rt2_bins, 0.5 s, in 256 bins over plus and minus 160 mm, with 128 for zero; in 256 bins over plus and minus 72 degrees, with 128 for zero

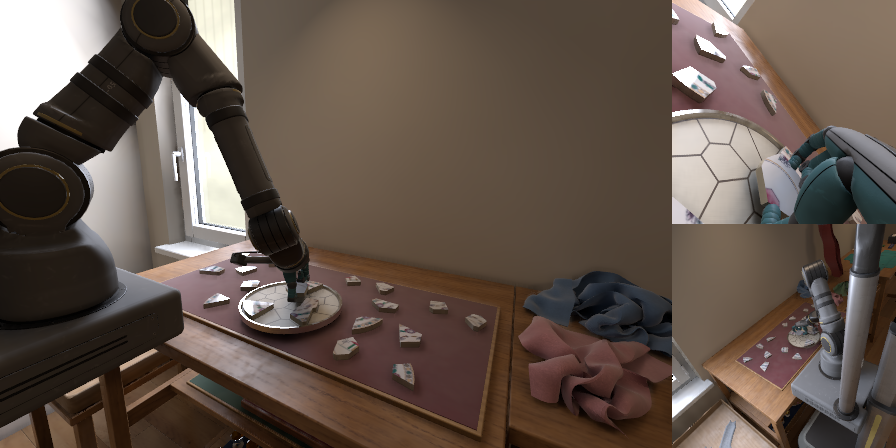R 383 -170 817, 18 5 -98, 94 28 19, 24, tips 13 14 91, 14 63 91, 5 38 53. Base. Camera -101 -534 1096, 85 49 -22, 50 -87 1

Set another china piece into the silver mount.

0 129 127 125 129 126 127 176 128 123 129 127 134 129 128 128 128 128 128 128
